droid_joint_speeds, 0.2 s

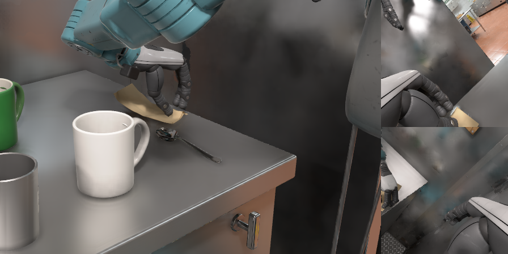R joints 20 -5 -27 130 -14 -115 18, 398 -96 216, 0 0 -100, 100 0 0, 96, tips 15 -12 123, 21 106 124, 4 106 125. L joints 51 14 -54 39 105 -67 -97, 495 74 20, -2 -29 -96, 6 95 -29, 13, tips 15 -33 124, 21 -61 126, 4 -61 126. Torso joints 465. Camera -209 740 400, 65 -65 -40, -70 -71 2

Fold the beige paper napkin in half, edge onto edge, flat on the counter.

[0.00, 0.00, 0.00, 0.00, 0.00, 0.00, 0.00, 0.00, 0.000, 0.000, 0.000, 0.000, 0.000, 0.000, 0.000, 0.000, 0.000, 0.11, -0.10, 0.03, -0.37, 0.04, -0.24, -0.31, 0.86, 0.000, 0.000, 0.000, 0.000, 0.000, 0.000, 0.000, 0.000, 0.000, 0.000]
